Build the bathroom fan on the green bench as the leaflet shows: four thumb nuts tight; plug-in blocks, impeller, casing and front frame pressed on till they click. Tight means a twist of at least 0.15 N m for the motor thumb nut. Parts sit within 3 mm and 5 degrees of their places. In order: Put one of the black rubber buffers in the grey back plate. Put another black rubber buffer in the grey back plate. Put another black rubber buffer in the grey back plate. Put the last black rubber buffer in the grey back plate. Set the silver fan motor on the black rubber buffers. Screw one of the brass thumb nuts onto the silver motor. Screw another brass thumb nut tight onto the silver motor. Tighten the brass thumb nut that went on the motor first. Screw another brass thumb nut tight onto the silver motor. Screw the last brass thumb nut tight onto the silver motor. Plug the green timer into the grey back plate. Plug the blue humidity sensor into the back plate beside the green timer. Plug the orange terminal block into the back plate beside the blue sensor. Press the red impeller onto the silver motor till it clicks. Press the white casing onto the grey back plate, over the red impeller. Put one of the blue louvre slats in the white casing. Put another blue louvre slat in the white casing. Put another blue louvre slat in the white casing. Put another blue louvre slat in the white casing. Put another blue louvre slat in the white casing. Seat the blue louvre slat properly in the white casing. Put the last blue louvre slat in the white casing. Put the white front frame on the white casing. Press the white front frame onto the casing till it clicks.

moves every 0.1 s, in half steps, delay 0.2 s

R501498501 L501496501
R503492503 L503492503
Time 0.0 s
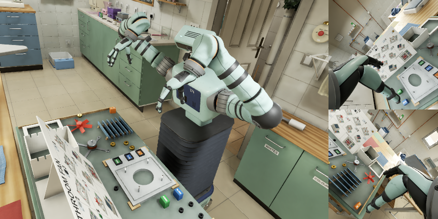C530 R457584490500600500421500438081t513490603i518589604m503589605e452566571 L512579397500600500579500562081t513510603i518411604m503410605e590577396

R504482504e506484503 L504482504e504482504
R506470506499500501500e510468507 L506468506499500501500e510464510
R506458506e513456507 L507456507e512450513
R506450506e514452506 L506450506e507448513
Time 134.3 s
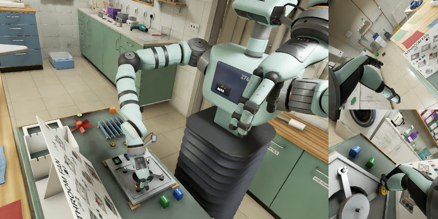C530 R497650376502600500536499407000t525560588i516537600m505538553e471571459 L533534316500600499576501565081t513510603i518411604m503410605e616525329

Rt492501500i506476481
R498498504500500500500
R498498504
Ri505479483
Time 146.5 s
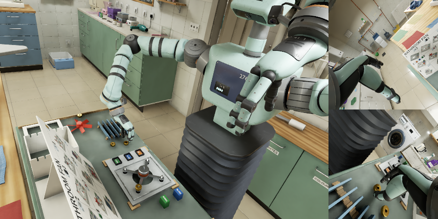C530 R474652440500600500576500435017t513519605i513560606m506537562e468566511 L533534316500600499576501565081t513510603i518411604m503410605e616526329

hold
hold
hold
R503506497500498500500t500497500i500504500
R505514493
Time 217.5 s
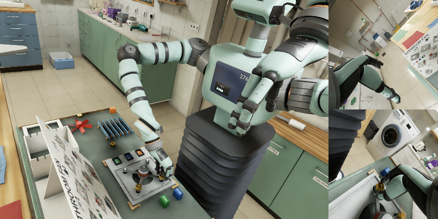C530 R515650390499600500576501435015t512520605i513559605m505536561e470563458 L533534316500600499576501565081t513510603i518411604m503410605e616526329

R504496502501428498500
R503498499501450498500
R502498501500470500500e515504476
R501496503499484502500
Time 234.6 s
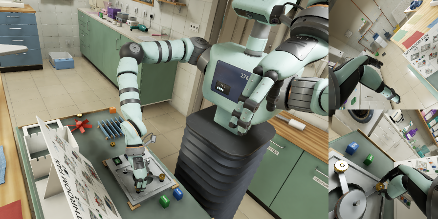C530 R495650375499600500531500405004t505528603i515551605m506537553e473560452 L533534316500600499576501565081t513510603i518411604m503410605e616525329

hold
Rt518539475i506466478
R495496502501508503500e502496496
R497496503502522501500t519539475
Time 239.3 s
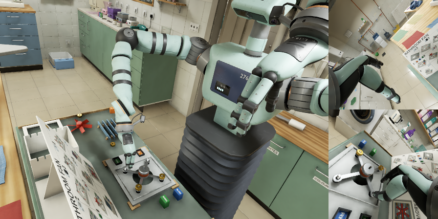C530 R482643397499600500535501406017t512518604i513560605m506537562e466551472 L533534315500600500576501565081t513510603i518411604m503410605e616525329

R463502569500464500500
R465502565500464500500
R467502564500464500500
R467502564502464501500
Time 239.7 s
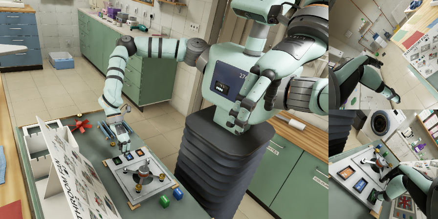C530 R474644412499600500559501419017t512518604i513560605m506537562e465563490 L532533316500600499576501565081t513510603i518411604m503410605e616525329

R466502563503464499500e503506519
R465502565503466499500e502502514
R470508559500468500500e502508510
R475514548502470501500
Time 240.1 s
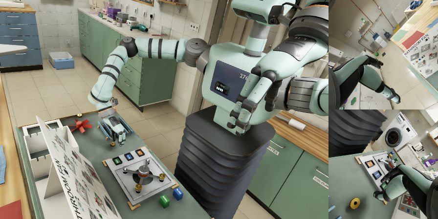C530 R467645424499600500576500436017t512518604i513560605m506537562e466566498 L533534316500600499576501565081t513510603i518411604m503410605e616525329

R483522534502476501500
R493524516502484501500
R499520506502490501500
R501514503
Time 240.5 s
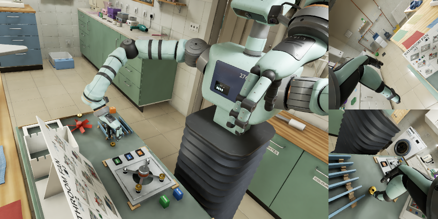C530 R461649435500600500589500455017t512518604i513560605m506537562e466569500 L533534316500600499576501565081t513510603i518411604m503410605e616525329

hold
hold
hold
hold
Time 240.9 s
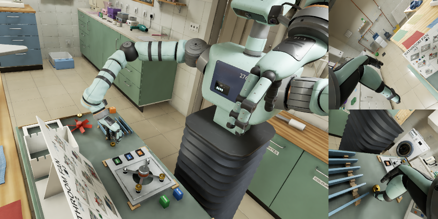C530 R461652435500600500591500458017t512518604i513560605m506537562e466571498 L533534316500600499576501565081t513510603i518411604m503410605e616525329

R503498499
hold
R503496499
hold
hold
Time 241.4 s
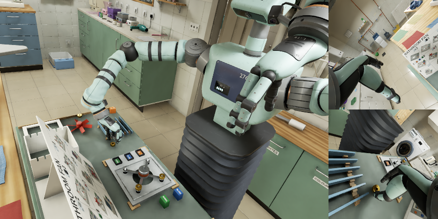C530 R461652435500600500591501458017t512518604i513560605m506537562e466571498 L533534316500600499576501565081t513510603i518411604m503410605e616525329

hold
R503508499t500497500i499503500
R503518499
R501518498i500503500
R502514501
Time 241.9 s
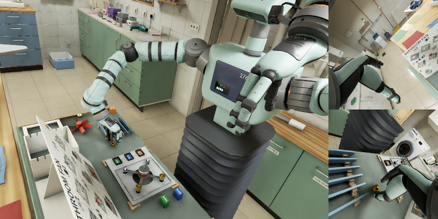C530 R461653435500600500591500458019t512517604i513561605m506537562e466572498 L533534316500600499576501565081t513510603i518411604m503410605e616525329

R502508501
R502504501
hold
hold
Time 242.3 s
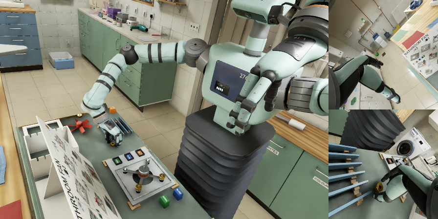C530 R461657434500600500591500458022t512516604i513563605m506537562e467574497 L533534316500600499576501565081t513510603i518411604m503410605e616525329

hold
Rt501505500i500495500
hold
Rt500505500
Rt500504500i500496500
Rt500504500i500496500
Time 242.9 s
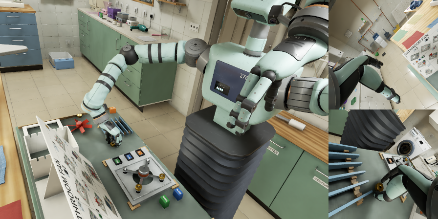C530 R461657434500600500591501458018t513518604i513561605m506537562e467575497 L533534316500600499576501565081t513510603i518411604m503410605e616525329

Rt500504500i500496500
Rt500504500i500495500
Rt500499500i500499500
Rt500504499i500496499
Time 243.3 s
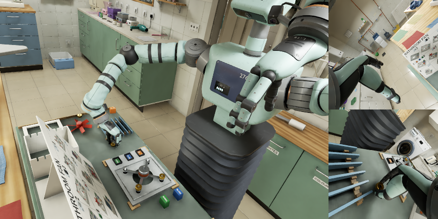C530 R461657434500600500591501458010t513523605i513556605m506537562e467575497 L533534316500600499576501565081t513510603i518411604m503410605e616525329

Rt500509497i501492497m500500497
Rt501512496i502489496
hold
Rt502511497i502489497m500500497
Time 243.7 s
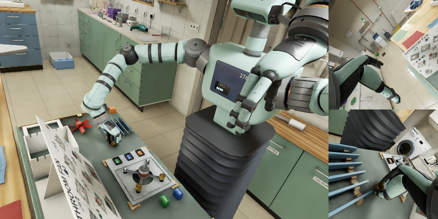C530 R461657434500600500591501458008t512524604i513554605m506537561e467575497 L533534316500600499576501565081t513510603i518411604m503410605e616525329

Ri501490497
Rm500500497
Rm500500497
hold
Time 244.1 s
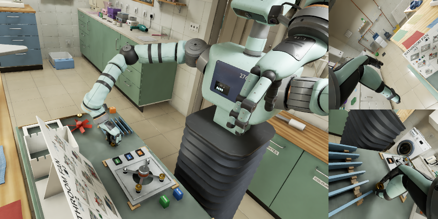C530 R461657434500600500591501458008t513525604i513553605m506537557e467575497 L533534316500600499576501565081t513510603i518411604m503410605e616525329

R503490497
R506476492500496500500m500501498
R513470480500488500500
R522474464500478500500
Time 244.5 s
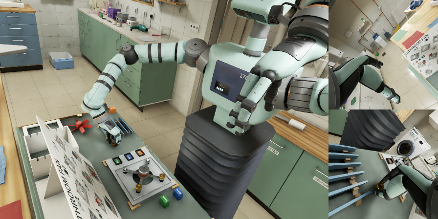C530 R461656434500600500591501458008t513525604i513553605m506537555e466574497 L533534316500600499576501565081t513510603i518411604m503410605e616525329

R529476449500472500500e496494444
R532476442500468500500e497494431
R532474438500466500500
R534472438500466500500e508508432
